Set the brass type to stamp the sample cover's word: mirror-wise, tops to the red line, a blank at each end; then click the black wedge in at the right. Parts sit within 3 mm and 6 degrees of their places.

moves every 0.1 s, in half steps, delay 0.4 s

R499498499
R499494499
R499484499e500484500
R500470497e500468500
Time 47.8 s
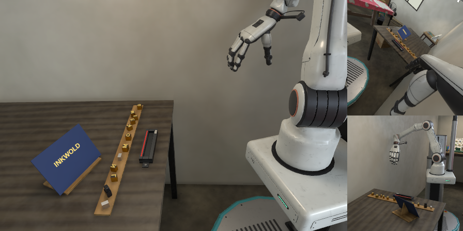C534 R578610504500600499403500476136t521485675i530648677m506649678r482650673l460647646e594508422

R499456496e500458500
R497448497e499456496
R499448499e500458497
R499454499e500458500
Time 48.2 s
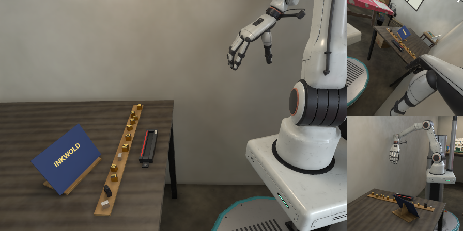C534 R578607504500600499403500476136t521485675i530648677m506649678r482650673l460647646e594507422

R499458499e500458500
R497460497e500460500
R499460496e500460500
R500458497e500460500
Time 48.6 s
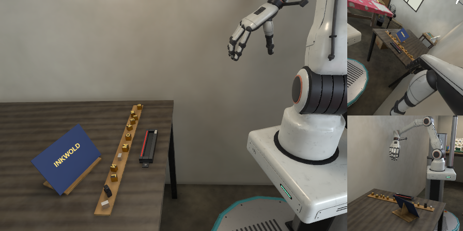C534 R578597504500600499403500476136t521485675i530648677m506649678r482650673l460647646e594497422

R499458499e500460500
R499458499e500460500
R497468497e500462503
R499480499e501468504
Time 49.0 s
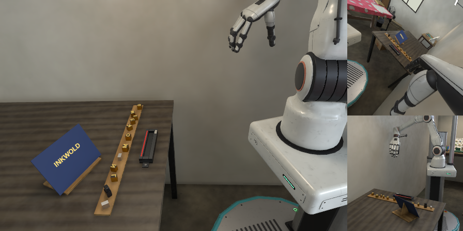C534 R578588504500600499403500476136t521485675i530648677m506649678r482650673l460647646e594488422

hold
hold
R499500496
hold
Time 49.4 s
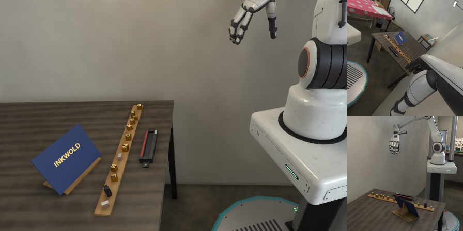C534 R578580504500600499403500476136t521485675i530648677m506649678r482650673l460647646e594480422

hold
Rm500499500
Ri498500500m500483501r500491501l500499501
Ri495500500m501438481r500454496l502475509
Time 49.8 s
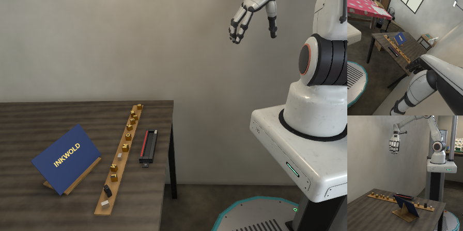C534 R578580504500600499403500476136t521484675i530648677m506649678r482650673l460647646e594478422

Ri493500499m502419447r502414462l507431500
Ri494500499m503437436r503423433l510412463
Rm502474453r503459429l507439435
Rr501491459l503479442
Rm500499491r501499486l500500472
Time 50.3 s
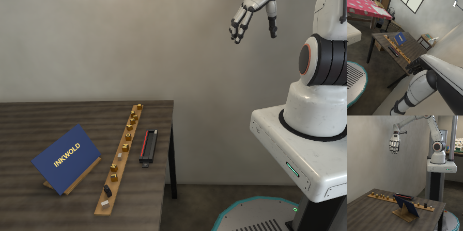C534 R578580504500600499403500476130t521485675i528648677m506624677r482634674l461641649e594478422

Rm500500494r500500497l501500496
Rr500500498l501500497
R493500496t500504501i500488502
R475508491499496496500t500510501i500483502
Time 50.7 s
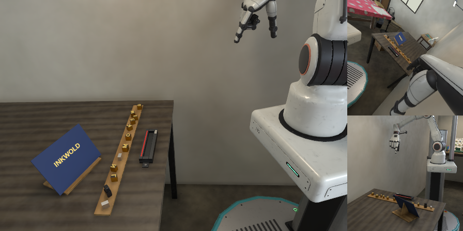C534 R578580504500600499403500476099t521484675i522648676m509561612r486557598l469554594e594478422

R457516483497492491500t500511501i500483501
R443520477499490490500t500513500i500487500
R432524471500488489500t500512500i500487500
R418532462501484486500t500513500i500486500
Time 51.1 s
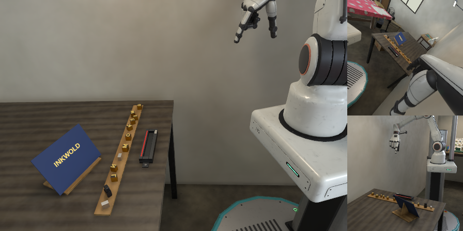C534 R578580504500600499403500476097t521485675i522646677m509561606r486557594l470555586e594478422

R407538453501482486500t500513500i500487500
R404538447502482485500t500512500i500488500
R404538441505482485500t500511500i500488500
R406538437508480488500t500511500i500489500
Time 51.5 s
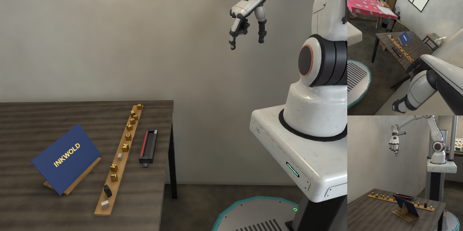C534 R567585499508600498405507468071t522501676i522624678m509561606r486557594l470555585e589477421

R410538433507480490500t500511500i500489500
R415536432509482492500t500510500i500496500
R416536428510482493500t500510500i499496500
R416536425512482495500t500505500i499500500
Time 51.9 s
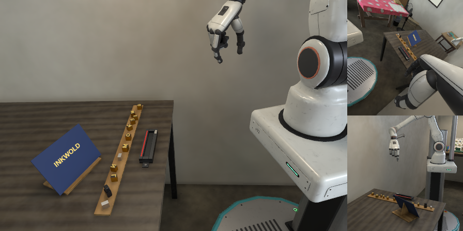C534 R547594489521598501412520456047t522516677i522608678m509561606r486557594l470555585e581476418

R419536422513484496500t500504499i500493499m500501499r500501499l500500499
R421536418513484499500t499500500i500499500m500501500r500501500
R427534415513484502500t500504500i500499500
R431532417513484505500
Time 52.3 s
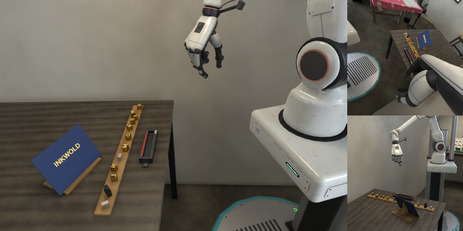C534 R528602474530595511422531445030t522529677i522600678m509561606r486557594l470555585e574475414

R432532413511486506500i500497500
R434530411511488509500t501511498i501487497m500500497r500500497l501500497
R437530409510488510500t500501500i500499500m500499500r500499500l501500500
R440528409509488513500i499503501m500500501r500500501
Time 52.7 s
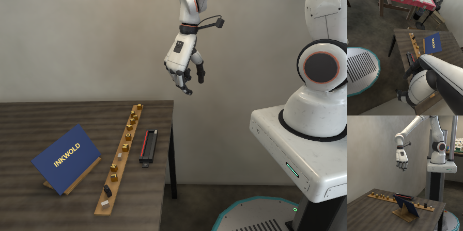C534 R511610458532592525431540440026t521532676i522597678m509562605r486557594l470555584e568475408

R442528409508490514500r500500502l500500502
R443526406507492516500
R444524405505492517500
R448522406502494520500
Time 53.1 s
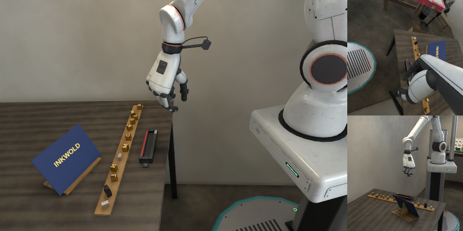C534 R496618439526589536436544437014t522541675i523590676m509562604r486557592l470556583e563475402

R447522402501496521500
R447520405501498521500
R447520405499500523500
R445518403495502524500
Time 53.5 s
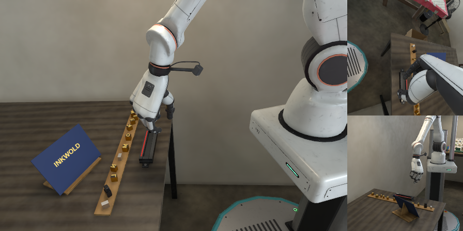C534 R483624419516588544436543436022t521536676i522597678m509562606r486557594l470555585e558476397

R443516406493506525500
R437512409493510528500
R431508411493514528500
R421506415493518531500
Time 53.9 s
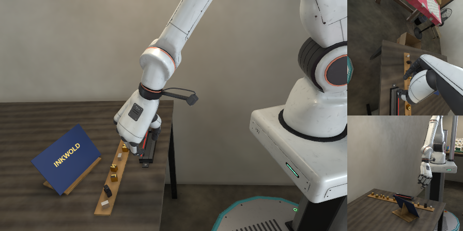C534 R470629398502589546431535436022t521536676i522597678m509562606r486557594l470555585e552478390

R424512436492520529500
R432512459492522527500
R447510481495518521500
R465506494497512517500
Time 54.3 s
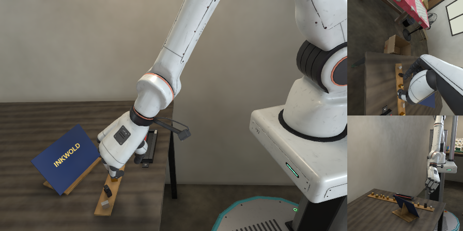C534 R457634379489590543422519440022t521536676i522597678m509562606r486557594l470555585e544482383

R479502501497508511500
R491498503500504506500
hold
R501500501
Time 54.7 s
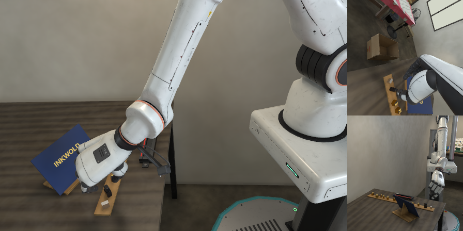C534 R442637369480589542412503453022t521536676i522597678m509562606r486557594l470555585e535489375

hold
hold
hold
hold
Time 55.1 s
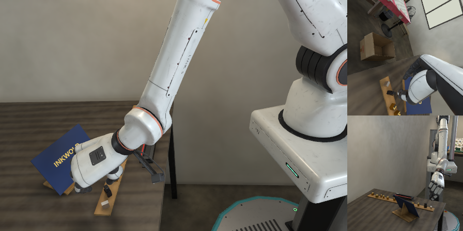C534 R439637369478588542410498456022t521536676i522597678m509562606r486557594l470555585e533491374

hold
hold
R503496503
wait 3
R501512499
R502528496
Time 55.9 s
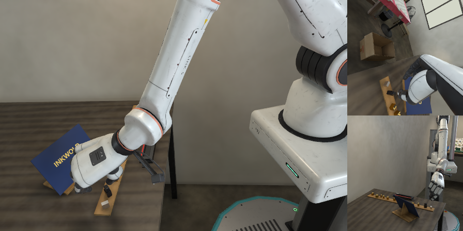C534 R439637369478588542410498456022t521536676i522597678m509562606r486557594l470555585e533490375

R502546496499500501500
R503554497
R504546499499498501500
R501526499
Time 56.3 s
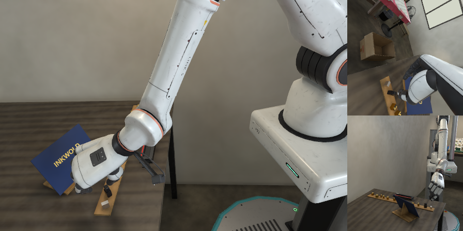C534 R439639369478588542410498456022t521536676i522597678m509562606r486557594l470555585e533491374

R501510501
hold
hold
hold
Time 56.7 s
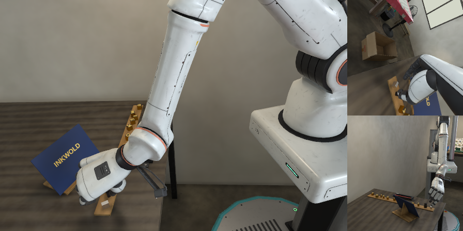C534 R439650368477588541410497456022t521536676i522597678m509562606r486557594l470555585e525499372

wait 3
R500512500t500505500i500493499
R500524500
R501528501500498500500
R501520501t500504500i500496500
R503510500i500497500
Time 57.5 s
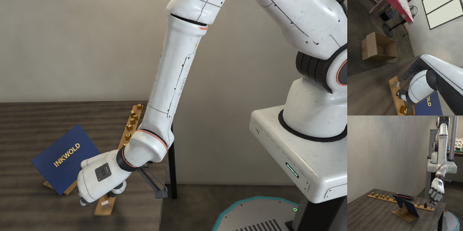C534 R439651368477588541410497456022t521536676i522597678m509562606r486557594l470555585e525499372

R503502500t500503500i500497500
Rt500504500i500496500
Ri500496500
Rt499504500i500496500
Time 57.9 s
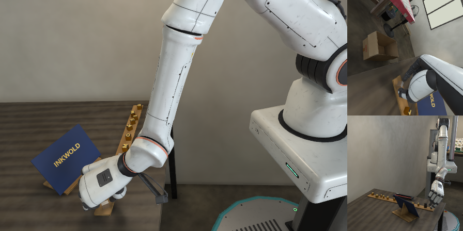C534 R439656368477588541411497455013t522541676i522590678m509562606r486557594l470555585e521503372

Rt499500500i500499500
R501488501t500506498i501495498m500500498r500500498l501500499
R501474501t502511496i502489496m500499495r500500496l501500496
R505452509500504500500t502515496i502486496r500500496
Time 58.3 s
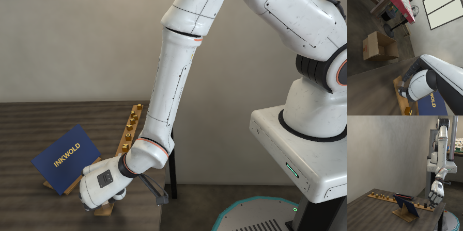C534 R439656368477588541411497455007t522545677i522586678m509562606r486557594l470555585e521503372

R512438524500508500500i502487496m500500495r500500496l501501496
R524444549500512500500m500500495r500500496l501501496
R536462571499518499500r500500496
R542482586499524499500m500500496r500501496l500501497
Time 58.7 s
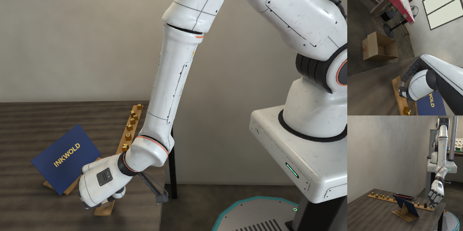C534 R439654368477588541411497455005t521547676i523584678m509562604r486557592l470555583e523501372

R542494589501526499500m500500496r500501496l500501497
R544500588501528499500
R545500589503530500500m500500496r500501496l500501497
R545500589504530499500m500500496l500501497
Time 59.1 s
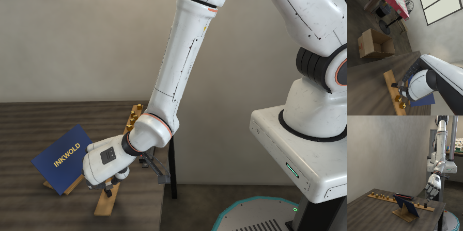C534 R444643378480589542407496463004t522547676i523584678m509562598r486557587l470557578e531492377

R545502592503528497500
R542508586501524499500m500501497r499502498l500501499
R540514581503520500500
R532524563503516500500
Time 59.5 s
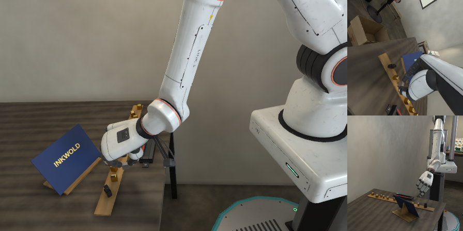C534 R453642397489589544402496483005t522547676i523584678m509562593r486558583l470558575e534489383

R523532542503510497500m500501500r500502499
R512530522503506497500
R504522507503502500500
R503510500
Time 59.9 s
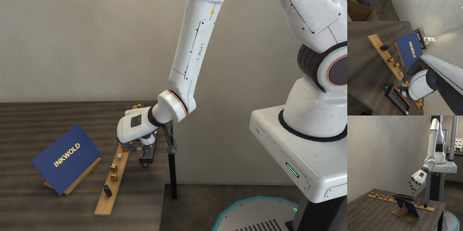C534 R462644416497589545400497501005t522547676i523584678m509563589r486560580l469559573e534489390

hold
hold
hold
hold
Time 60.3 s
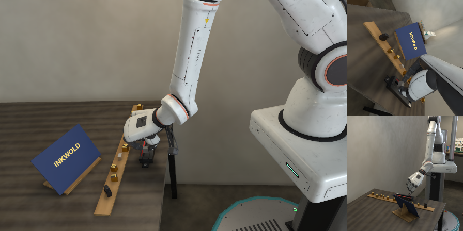C534 R465650421501589546400498506005t522547676i523584678m509564589r486561579l469559572e529493393

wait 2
R500502500
R500506497500502500500
R499508496
R500508497500502503500
R501508499
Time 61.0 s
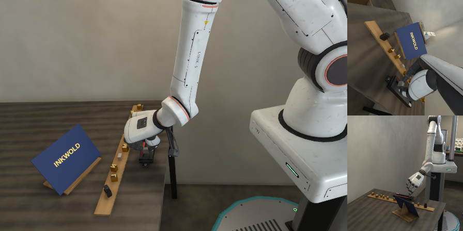C534 R465650421500588547400497506005t522547676i523584678m509564589r486561579l469559572e529493393

R501510499500500500500
R500506497
R502502496
hold
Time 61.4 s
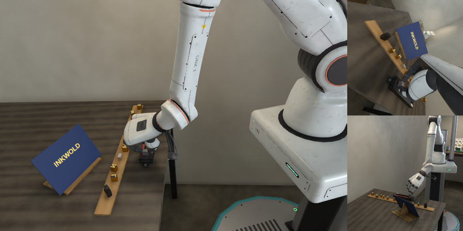C534 R465652421500589546400497507005t522547676i523584678m509564589r486561579l469559572e527495392

R501500499
hold
Rt503513496
Rt502511497i501490497
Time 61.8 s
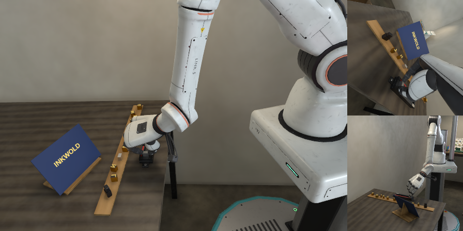C534 R465654420501588547400497507005t522547676i523584678m509564589r486561579l469559572e526496392

Rt501504499i501496499
R501498499t500499500i500501500
Rt500499500i500501500
Rt500498500i500502500
Rt500498500i500502500
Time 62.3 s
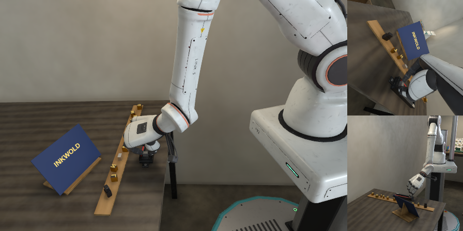C534 R465654420501588547400497507006t522547676i522584678m509564589r486561579l469559572e526496391

Rt500495500i499506500m500499502r500499501l500499501
R501490504t500492500i499510500m500497505r500496504l501497504
R498478513t500493500m500496508r500497509l500498504
R494476541m499499510r500498507l501498508
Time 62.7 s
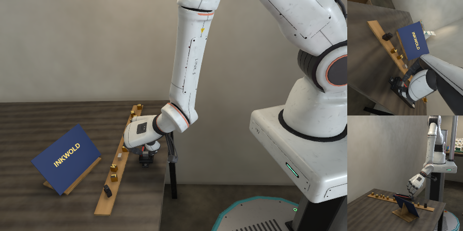C534 R465654420501589547400497507009t522545676i523586678m509564589r486561579l469559572e526496391

R489480570
R485488593497498500500t500499500m500501504r500500503l501500503
R484494603m500500503r500500503l501500502
R485498607499498501500m500500503r500500503l500500503
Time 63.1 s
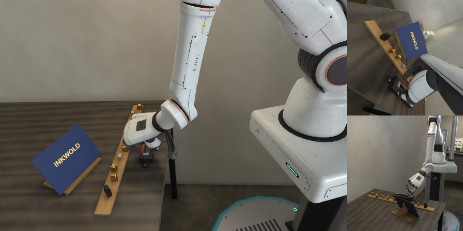C534 R464651422500588547400497507020t522537676i522596678m509560596r486558586l469557576e527495392

R482498607m500500503r500500503
R483498606500496500500m500501503r500500503l500500502
R483496606499496501500i499500500l501499501
R483496606
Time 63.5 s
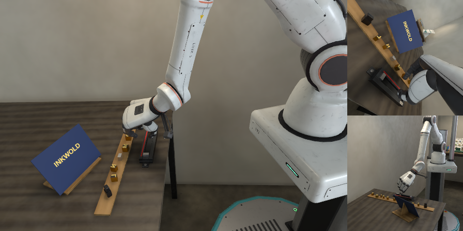C534 R461650442500589546400498506021t521536676i522597678m509561602r486557590l470556582e530494404

R483496606500498503500
R485498604500496503500
R483498606500496503500
R484498603
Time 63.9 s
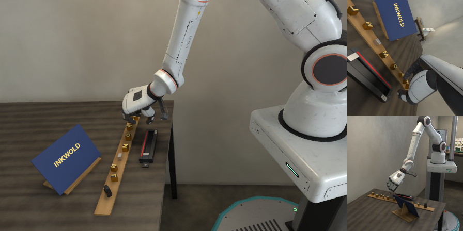C534 R456650465500590545400498503022t521536676i522597678m509561605r486557593l470555585e531497417

R484496597499498501500
R486498582
R489500565501498501500
R494502541
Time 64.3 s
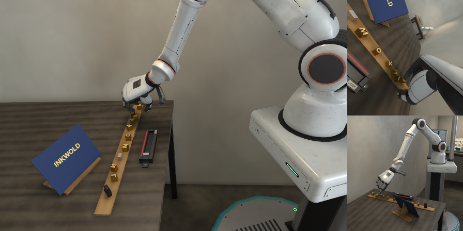C534 R452650489498590544400498501022t521536676i521598678m509561605r486557594l470555585e533503429

R496502523
R498502510
hold
hold
